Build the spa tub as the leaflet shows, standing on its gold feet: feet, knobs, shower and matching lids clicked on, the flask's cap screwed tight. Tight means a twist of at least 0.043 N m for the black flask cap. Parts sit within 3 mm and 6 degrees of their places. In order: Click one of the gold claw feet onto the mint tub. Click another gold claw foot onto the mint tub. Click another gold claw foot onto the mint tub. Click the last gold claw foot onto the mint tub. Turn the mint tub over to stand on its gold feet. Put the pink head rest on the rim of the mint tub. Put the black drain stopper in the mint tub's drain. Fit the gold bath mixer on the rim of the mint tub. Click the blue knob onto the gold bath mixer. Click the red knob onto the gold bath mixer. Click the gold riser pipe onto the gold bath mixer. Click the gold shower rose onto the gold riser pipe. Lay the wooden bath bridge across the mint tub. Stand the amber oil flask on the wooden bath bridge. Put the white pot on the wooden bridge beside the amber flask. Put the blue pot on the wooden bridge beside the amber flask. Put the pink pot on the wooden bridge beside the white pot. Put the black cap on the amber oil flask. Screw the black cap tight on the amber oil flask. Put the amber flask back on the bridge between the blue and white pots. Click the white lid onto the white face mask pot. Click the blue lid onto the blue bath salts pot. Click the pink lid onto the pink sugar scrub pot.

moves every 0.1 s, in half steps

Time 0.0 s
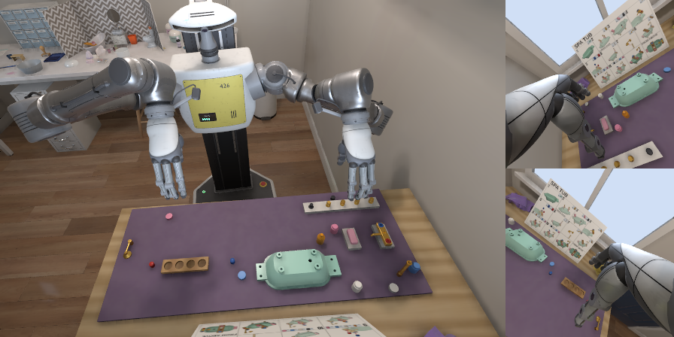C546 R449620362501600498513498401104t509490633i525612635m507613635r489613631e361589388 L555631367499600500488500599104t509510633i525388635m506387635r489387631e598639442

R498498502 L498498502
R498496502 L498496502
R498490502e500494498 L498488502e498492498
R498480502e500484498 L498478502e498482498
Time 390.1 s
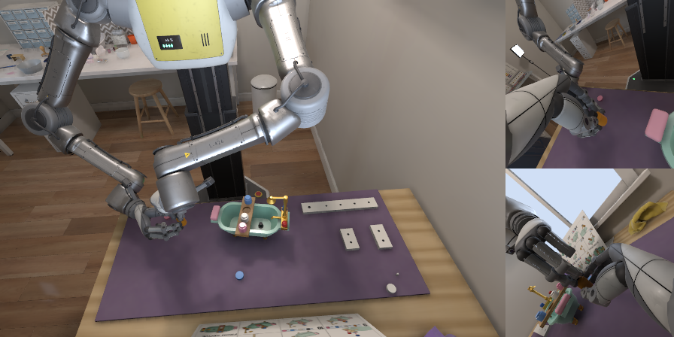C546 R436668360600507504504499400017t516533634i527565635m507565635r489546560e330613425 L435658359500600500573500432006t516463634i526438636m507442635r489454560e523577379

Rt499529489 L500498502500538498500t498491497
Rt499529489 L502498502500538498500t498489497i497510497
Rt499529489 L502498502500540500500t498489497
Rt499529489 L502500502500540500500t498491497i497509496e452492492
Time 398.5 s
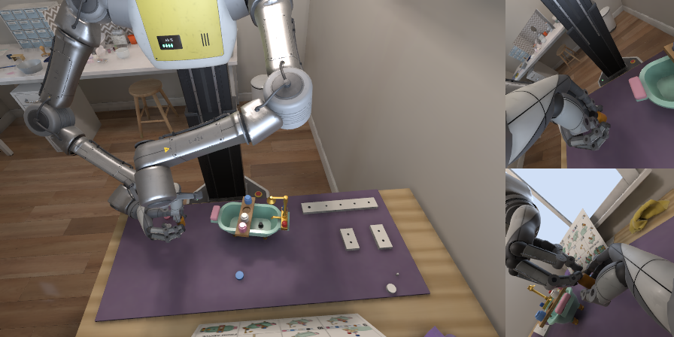C546 R438668360600507504504499400024t515531634i526571635m507571635r489544571e331614425 L436658360493599485524487404007t516463634i526438636m507441635r489453561e515576377

Rt501504500i500495500m500495500 Lt497493498m500501500
Rt501504500i500495500m500500499 Lt497492498
Rt501509498i499496499m500496498r500500499 Lt497492498
Rt502520493i498491497m499490496r500500497 Lt497492498
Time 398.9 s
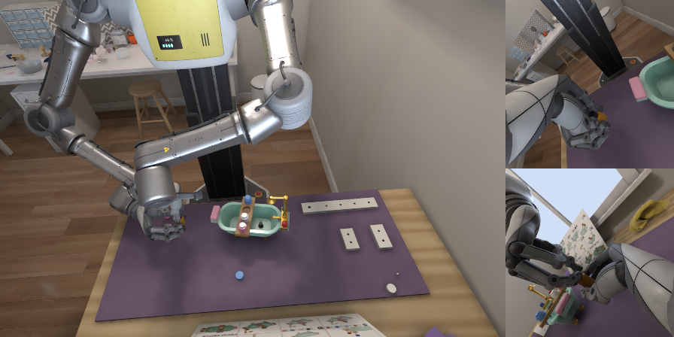C546 R438668360600507504504499400019t516533635i526568636m507570635r489544571e331614425 L436658360493599485524487404007t516464635i526439636m507442635r489453561e515576377

Rt503530487i498485494m499484493 Lt497492498
Rt503529488i498485494m499485494r500500497 Lt497491497
R502498502t503529488i498484494m499484494r500500497 Lt497491497
Rt503528489r500500497 Lt497491497
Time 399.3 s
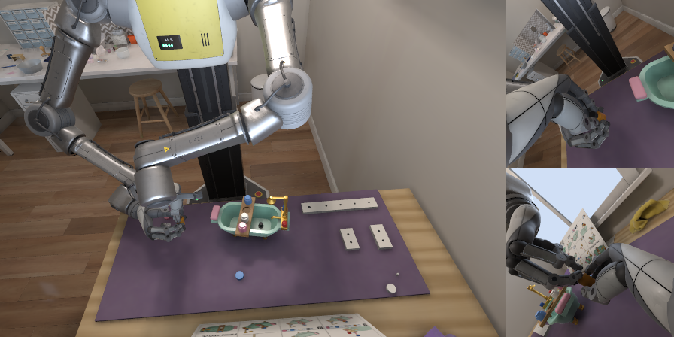C546 R438668360600507504504499400015t516536634i526567635m507568635r489544567e331614425 L436658360493599485524487404007t516464634i526439636m507442635r489453561e515576377

Rt503528489r500500497 Lt497491497
Rt503529488r500501497 Lt497491497r500500499
Rt502529488r500501497 Lt497491497
Rt502528488r500501497 L504500502500502500500t497490497i498508497
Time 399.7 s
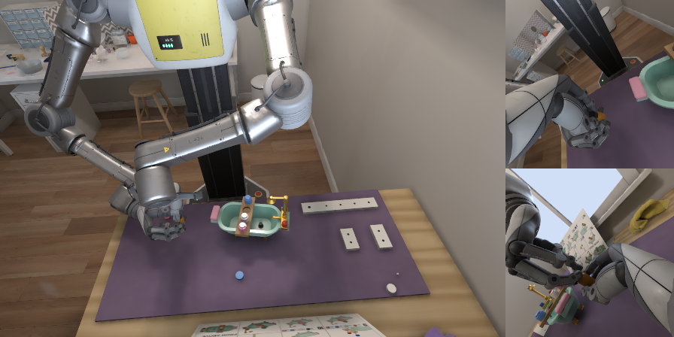C546 R438668360600507504504499400015t516536634i526567635m506567635r489544563e331614425 L436658360493599485524487404007t516464634i526439636m507442635r489453560e515576377

Rt502528488m500485493 L504500502500510500500t497490497
Rt502528488r500501498 L504498502498520498500t497489497i498509497
Rt502528488 L502498502498528498500t497489497
Rt502528488r500502499 L502500502498532500500t497489497
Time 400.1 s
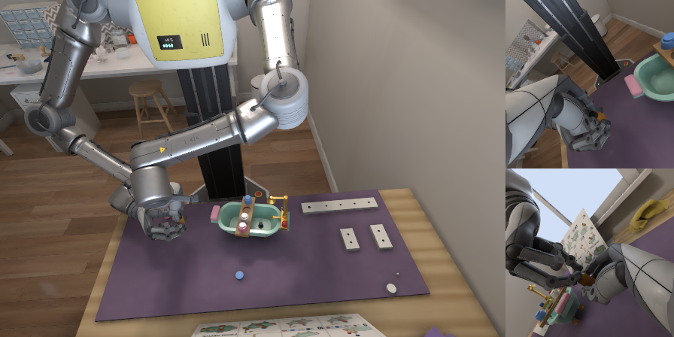C546 R438668360600507504504499400015t516536634i526567635m507568635r489546561e331614425 L436658360491599486511487401007t516463634i526438636m507443635r489453560e512575376

Rt502528488 L504500504498534500500t497489497i498510496
Rt502528488 L504498504498534498500t497489497i498511496
Rt502528488 L504498502498534498500t497489497e470492496
Rt502528489 L504498502498534498500t496489497
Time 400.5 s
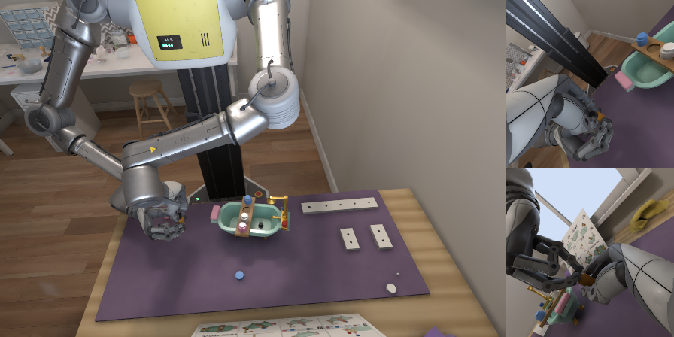C546 R438668360600507504504499400015t516536634i526566635m507567635r489547560e331614425 L436658360488598487486486402006t516463634i526438636m506444634r489453560e508574376

Rt502528489 L502500502498534498500t496489497
Rt502528489 L502500502500534500500t496489497
Rt502528488 L504498502498534500500t496490497
Rt502529488 L504498502498532498500t496490497e478490498
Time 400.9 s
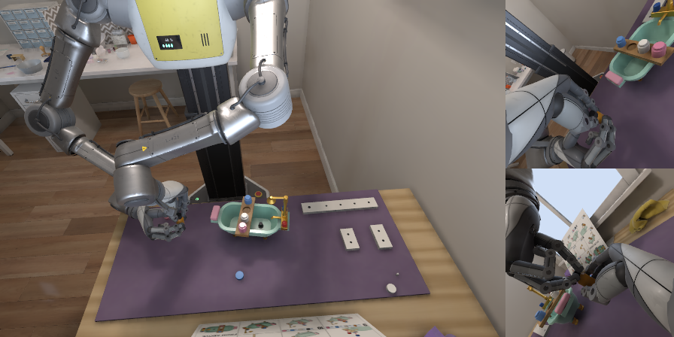C546 R438668360600507504504499400015t516536634i526566635m507567635r489547560e331614425 L436658360485598490461485409006t516463634i526438636m506444634r489453560e503573375

Rt502529488 L502498502498526498500t496489496
Rt502529488 L502498502500518500500t496489497
Rt502529488 L502500502t496490497
Rt501529488 Lt496490497
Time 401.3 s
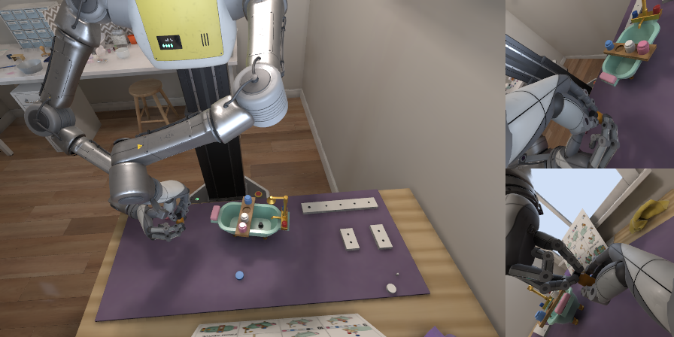C546 R438668360600507504504499400014t516536634i526566635m507567635r489547560e331614425 L436658360484598492449485415006t516463634i526438636m507444634r489453560e501572375

Rt501529488 Lt496489497
Rt501529488m500486494 Lt496489496
Rt501529488 Lt496489496
Rt501529488 Lt496489496
Rt501529488m498487494 L502498502498502500500t497494498i499507497
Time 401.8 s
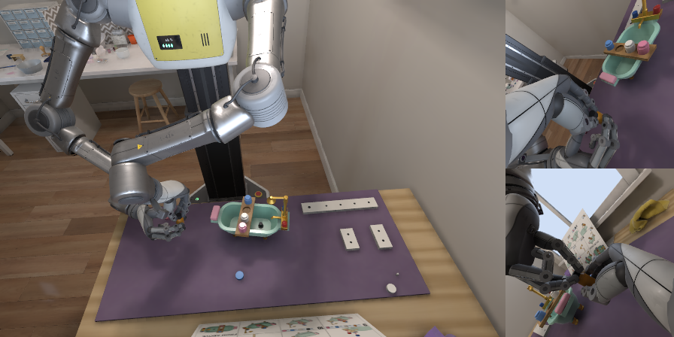C546 R438668360600507504504499400014t516536634i526566635m508567635r489547560e331614425 L436658360485598492449485415006t516463634i526438636m507444634r489453560e501572375

Rt501529488 Lt499499500i500501500m500499500
Rt501528488 Lt500501500i500499500
Rt501528488
Rt501528489 Lt500501500i500499500m500499500
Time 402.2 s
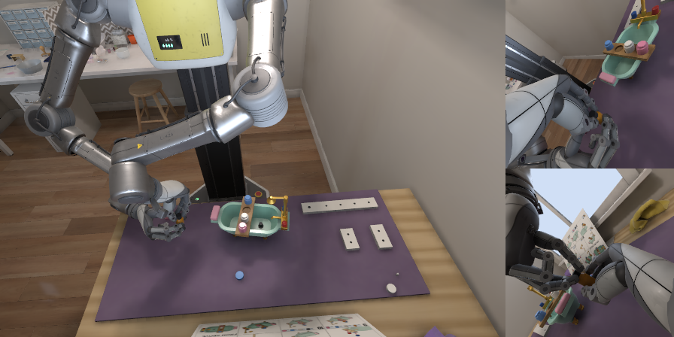C546 R438668360600507504504499400014t516536633i526566635m506567635r489547560e331614425 L436658360485598492448485416009t516465634i526437636m506443634r489453560e501572375

Rt501528489 Li500499500m500498500
Rt501528489 Lt499504500i499496500m500495500
Rt501528489 Lt499506500i499492500m500486501r500502504
Rt501528489 Lt499509500i500490499m500485501r500503507
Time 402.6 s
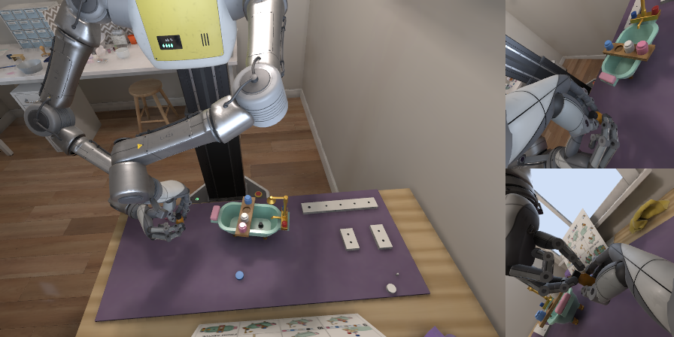C546 R438668360600507504504499400014t516536634i526566635m506567635r489547560e331614425 L436658360485598492448485416017t515468634i525433636m507437634r489454561e501572375

Rt500528489 Lt499506500r500503507
Rt500528489 Lt500502500r500501506
Rt500527489 Li500499500r500500504
Rt500527489 Lr500500503
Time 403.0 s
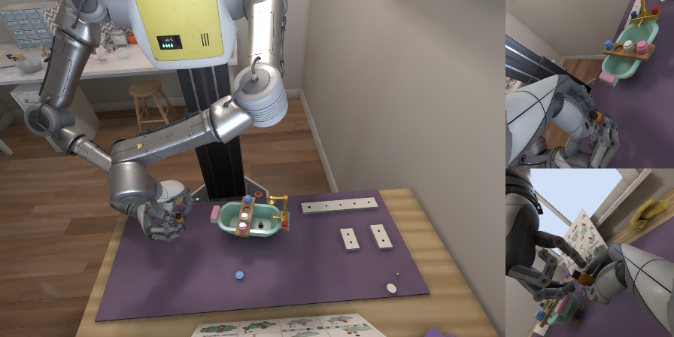C546 R438668360600507504504499400014t516537634i526566635m506567635r489547560e331614425 L436658360485598492448485416031t515473634i526426635m507426635r489457569e501572375

Rt500527489
Rt500527489 L502498502502500496500r500500501
Rt500527489 L502498500505498490500
Rt500527489 L500496500509498487500
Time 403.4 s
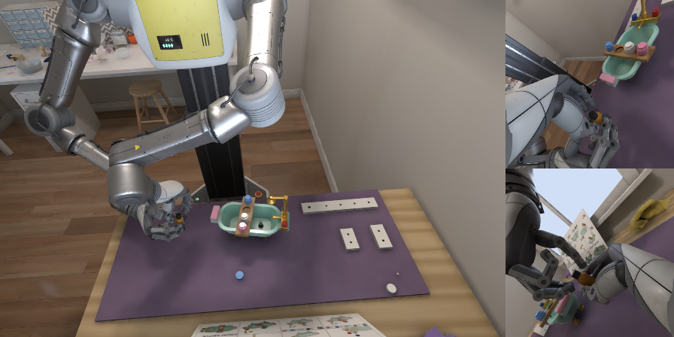C546 R438668360600507504504499400014t516537634i526566635m506567635r489547560e331614425 L436658360488599493448488415031t515473634i526426635m507426635r489457571e498572375

Rt500527489m500487495 L500496500509500485500
Rt500527489 L500496500509490487500
Rt499527489 L502498502507462493500
Rt499527488 L504498502502434498500e528508498
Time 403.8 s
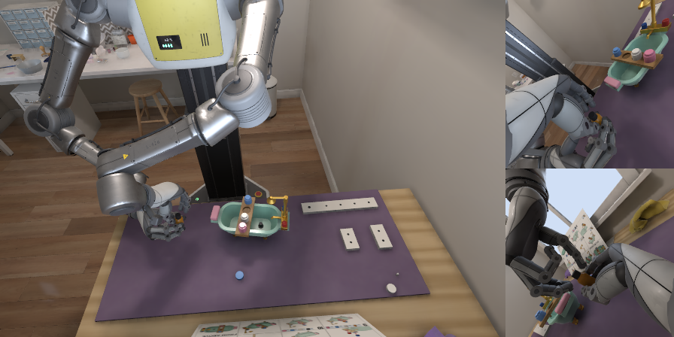C546 R438668360600507504504499400014t516537634i526566635m507567635r489547560e331614425 L436658360497600500459499409031t515473634i526426635m507426635r489457571e493573376

Rt499527488 L504498502502412500500
Rt499527488 L504498502504400500500e578514502
Rt499527489 L504498502504396502500
Rt499526489 L502498502502394502500e605514512
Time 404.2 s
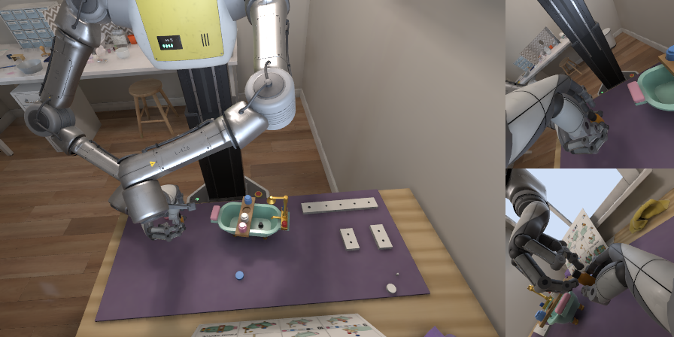C546 R438668360600507504504499400013t516537633i526566635m507567635r489547560e331614425 L436658360499600500528500404031t515473634i526426635m507426635r489457571e509575376

Rt499526489i497485494 L504498502502394502500
Rt499526489 L504498502504394504500e605504522
Rt499526489 L504498502502396504500
Rt499526489 L502498502502402502500
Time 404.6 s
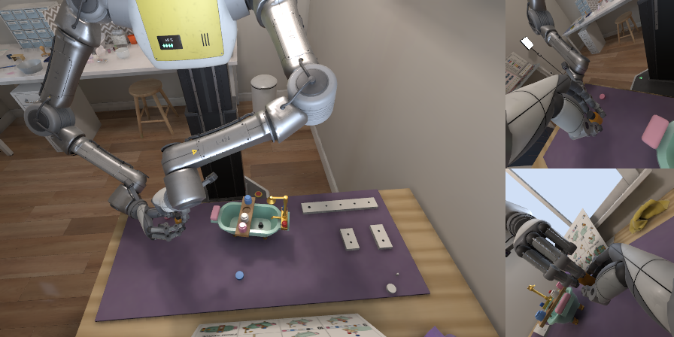C546 R438668360600507504504499400013t516537633i525566635m507567635r489547560e331614425 L436658359500600500588500452031t515473634i526426635m507426635r489457571e530575380

Rt499526489 L502496504502416504500
Rt498526489 L499496508502434506500
Rt498526490 L499500508500464506500
Rt498526490 L500504504
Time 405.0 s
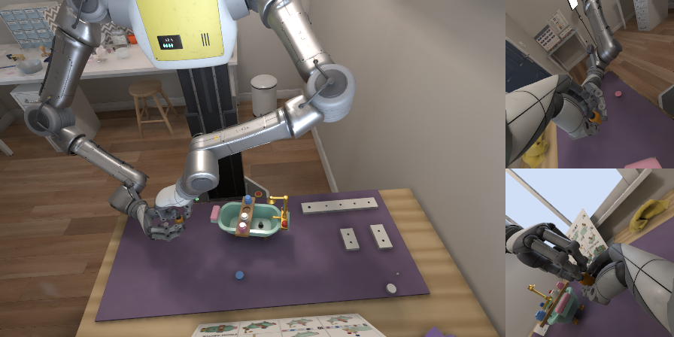C546 R438668360600507504504499400013t516537633i525566635m507566635r489547560e331614425 L436658360498600501600502498031t515473634i526426635m507426635r489457571e540579385

Rt498526490
Rt498526489i498485495
Rt498527489
Rt498526489 L502498504
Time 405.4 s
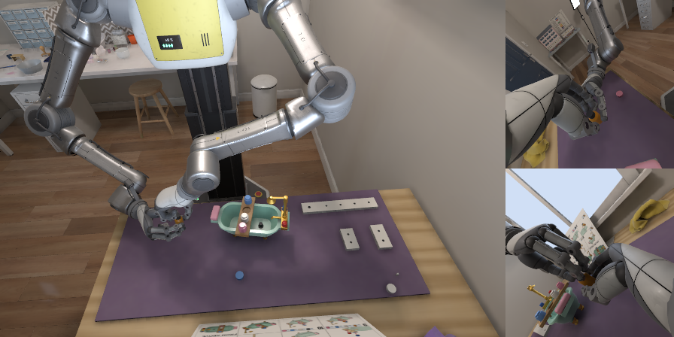C546 R438668360600507504504499400013t516537633i526565635m507566635r489547560e331614425 L436659359497600501600503498031t515473634i526426635m507426635r489457571e540580386

Rt498526489
Rt498526489
Rt498526489 L500498502t501497500i500502500m500502500
Rt497526489 L494494500t501494500i500505500m500504500
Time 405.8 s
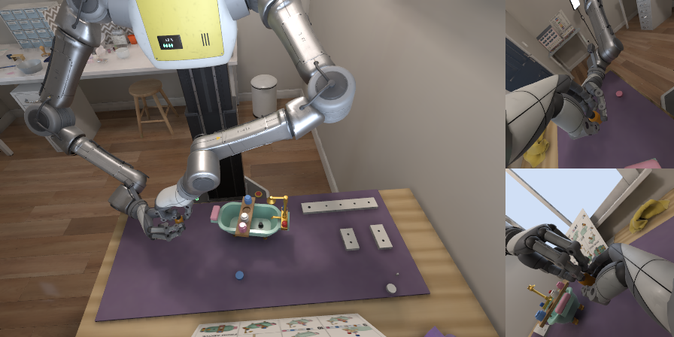C546 R438668360600507504504499400012t516537633i526565635m507566635r489547560e331614425 L436659359497600501600503498028t515471634i526427635m506427635r489457571e541580386

Rt497526489 L492492499m500504500
Rt497526489 Lt501495500i500505500m500504500
Rt497526489 Lt501496500i500505500m500504500
Rt497526490 Lt501496500i500505500m500504500
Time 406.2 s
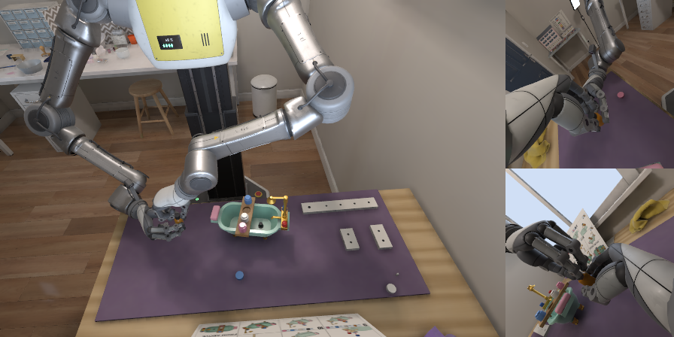C546 R438668360600507504504499400012t516537633i526565635m507566635r489547560e331614425 L435658359497600501600503498017t516466634i526433635m506432635r489457571e540580385

Rt497526490 Lt500498500i500505500m500504500
Rt497526490 Lt500501500i500505500m500504500
Rt497526490 Li500505500m500504500
Rt497526489 Li500505500m500504500
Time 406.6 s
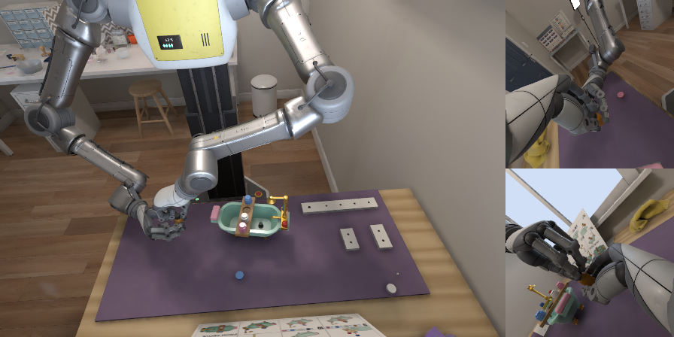C546 R438668360600507504504499400012t516537633i526565635m507566635r489547560e331614425 L435658359497600501600503498012t516466635i526439636m506437635r489457571e540580385

Rt497526489 Li500506500m500504500
Rt497526489 Lm500505500
Rt496526489 Lt500497499i499502499m501500500
Rt496526490 Lt501492498i499502499m500501499r500500499
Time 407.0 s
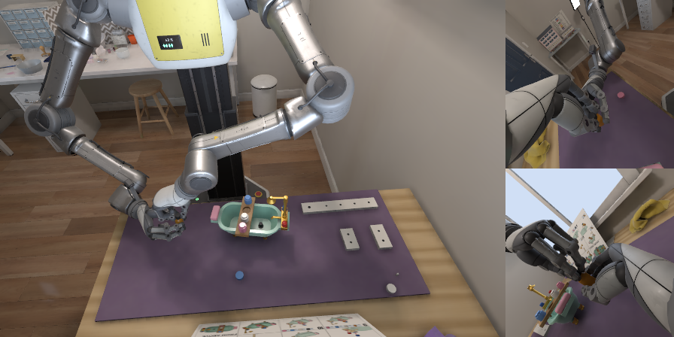C546 R438668360600507504504499400012t516537633i526565635m507566635r489547560e331614425 L435658359497600501600503498010t516467635i526443636m507440636r489457571e540580385

Rt496525490 L502500502t501488497i498504498m500503498r500500497
Rt496525490 Lt501488497m499505498
Rt496525490m500487494 Lt501490497i498506497r500500497
Rt496525490 Lt501490497m500506497r500500497
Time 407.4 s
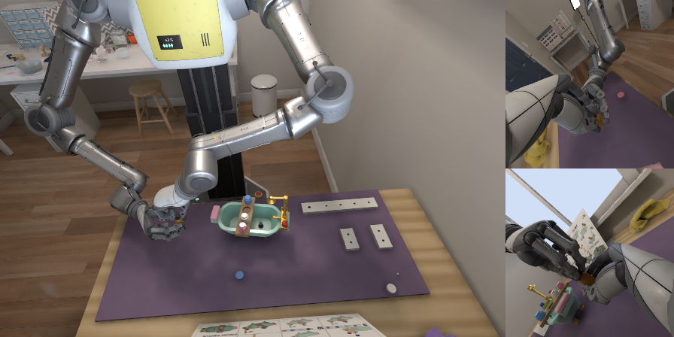C546 R438668360600507504504499400012t516537633i526565635m508566635r489547560e331614425 L435658359497600501600503498008t516464634i525442635m506439635r489457568e540580385

Rt497523491i498487495m499488494 Lt501491497i499506498r500500497
Rt498511497i499494498m499495498 Lt500491497r500500497
Rt500499500i500501500m499500500 Lt500491497r500499497
Rm500501500 Lt500490498r500499497
